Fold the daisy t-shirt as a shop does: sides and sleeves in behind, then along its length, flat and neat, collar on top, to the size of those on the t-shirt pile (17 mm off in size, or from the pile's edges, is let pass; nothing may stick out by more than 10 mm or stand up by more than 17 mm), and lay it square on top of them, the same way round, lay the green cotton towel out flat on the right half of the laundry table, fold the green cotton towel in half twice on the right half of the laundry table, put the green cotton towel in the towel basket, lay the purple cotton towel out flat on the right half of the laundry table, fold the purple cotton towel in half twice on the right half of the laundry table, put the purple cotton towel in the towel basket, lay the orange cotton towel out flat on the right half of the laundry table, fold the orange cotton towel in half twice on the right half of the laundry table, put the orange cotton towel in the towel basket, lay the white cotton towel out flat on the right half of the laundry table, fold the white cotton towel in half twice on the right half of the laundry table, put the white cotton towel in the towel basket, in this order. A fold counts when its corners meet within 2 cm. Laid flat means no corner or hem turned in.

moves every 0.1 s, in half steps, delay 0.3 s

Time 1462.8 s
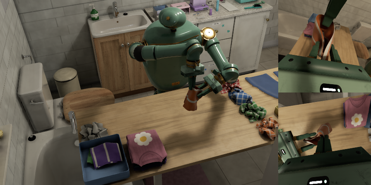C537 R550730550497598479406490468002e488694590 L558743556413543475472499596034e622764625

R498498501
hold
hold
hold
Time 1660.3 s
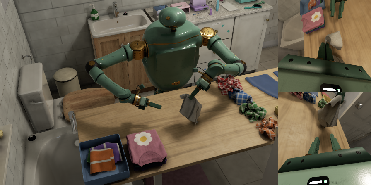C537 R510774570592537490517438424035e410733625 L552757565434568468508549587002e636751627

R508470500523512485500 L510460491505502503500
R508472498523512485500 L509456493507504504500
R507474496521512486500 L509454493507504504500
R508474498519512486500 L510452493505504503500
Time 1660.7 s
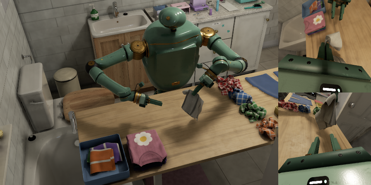C537 R512768570595529487504450414035e410735626 L555748563431567472508546589002e636746625

R508474498521512486500 L510454493505502503500
R508472498521512486500 L509450495505502505500
R508474498521512486500 L507448496505504505500
R508474500521512486500 L507448496505504503500
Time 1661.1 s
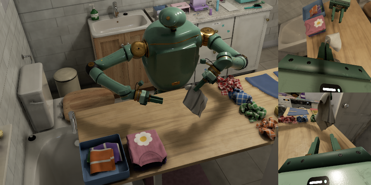C537 R514762569596522483491465407035e409738628 L557739561429566477510542590002e635739622

R508474498520512488500 L505450496505504503500
R508474498520510488500 L503452497505502503500
R508478498519510486500 L503454497505502505500
R506484498516508489500 L501464498505502503500
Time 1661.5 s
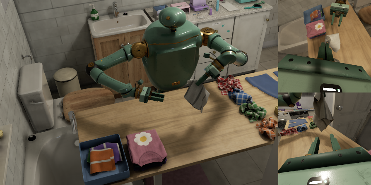C537 R515757568596515477480482404035e409740629 L559728559426565482511538592002e633731621

R504488499510506493500 L501474498502502501500
R502492499505504496500 L500486500
hold
R500498500
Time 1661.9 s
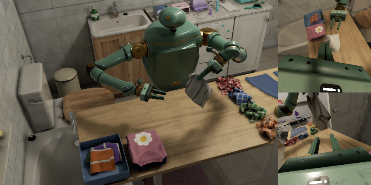C537 R517752568595510472472497404035e409741630 L559719558425564486512535593002e630724619

hold
hold
R501498502
hold
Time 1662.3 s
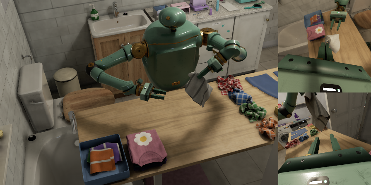C537 R517752567595509470470500405035e409740630 L559717558424564486512534593002e629723619

hold
hold
hold
hold
hold
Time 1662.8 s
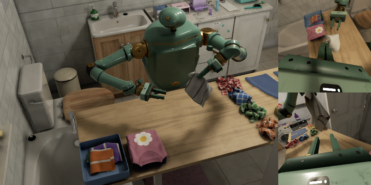C537 R517751567595509470470500405035e409740630 L559717558424564486512534593002e629723619

hold
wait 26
Re502514501
Re504528505
Re504534507
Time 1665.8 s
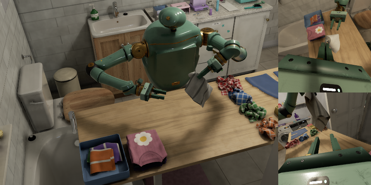C537 R517751567595509470470500405035e409740630 L559717558424564486512534593002e629723619

Re506536507
Re508540508
Re511546509
Re512544507
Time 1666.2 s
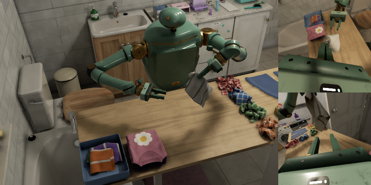C537 R517751567595509470470500405035e409745630 L559717558424564486512534593002e629723619

hold
hold
hold
hold
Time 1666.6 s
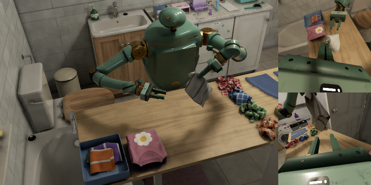C537 R517751568595509470470500405035e411754632 L559717558424564486512535593002e629723619

hold
R502498499 L500498500500496500500
R503498497499502498500 L499496498500488500500
R503498495 L501496498500482500500
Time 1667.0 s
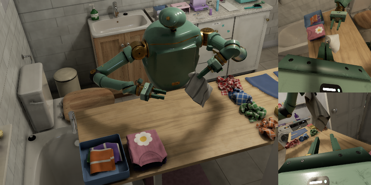C537 R517751567595509470470500405035e412755632 L559717558424564486512535593002e629723619

R502496493497502497500 L503498495500478500500
R504496491497504497500 L503498495501476502500
R505494488499504496500 L503496497501476502500
R506494490499504498500 L503496497500476500500
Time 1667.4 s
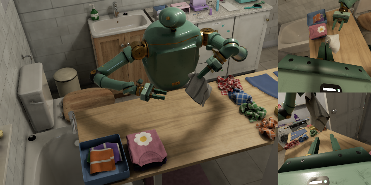C537 R517751566595508469469500405035e412755632 L559717558426564479503534594002e631723620

R506494490499504498500 L503496497500476500500
R506494490499504496500 L503496495500474500500
R507494490 L505498495500474500500
R507494490497502497500 L503496497500476500500
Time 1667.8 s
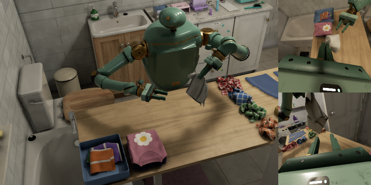C537 R519750564594506466466500406035e413757630 L560717556432564464484534593002e635723622

R506494492497504497500 L503496497500476500500
R506496492 L503496495500476500500
R508492492499504498500 L501498496500476500500
R508494492499504496500 L501498496500476500500
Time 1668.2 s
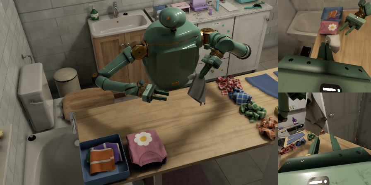C537 R520749561593503465465499406035e415758628 L561716555438564454469534589002e637722623

R508494492 L503496495500476500500
R508496492499502496500 L503496497500476500500
R508494492499504496500 L503496497500476500500
R508496492 L502498499500476500500
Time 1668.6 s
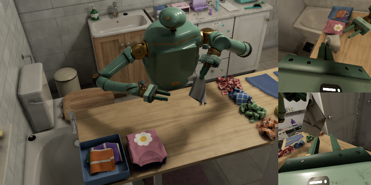C537 R522748560593501462462499407035e416759627 L561716554448564444453534582002e638719624

R509494493498504499500 L501498498499474498500
R510494493497504497500 L503498497499474498500
R510494493 L503496497500476500500
R510494491499502496500 L503496497500476500500
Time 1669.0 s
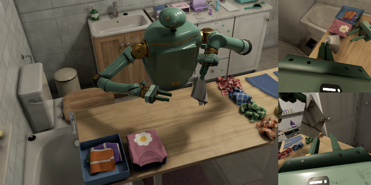C537 R524747557592499460460499408035e417759624 L562715553459564435439534572002e638715624

R510494491499504496500 L501496498500476500500
R510494491499504496500 L501498498500474500500
R510496493499504498500 L501498498500476500500
R512498492499504498500 L503496495500476500500
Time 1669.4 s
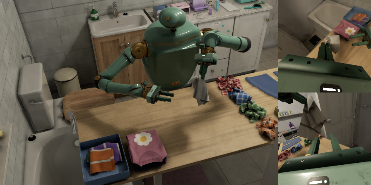C537 R526746555591496458458499409035e419760622 L563715552472564428427534559002e636710624

R513494494 L505496495500476500500
R515494496499502496500e501456475 L503496497500476500500
R513494494499504496500e499444473 L503496497500474500500
R510492493499504496500e502456477 L501494498500474500500
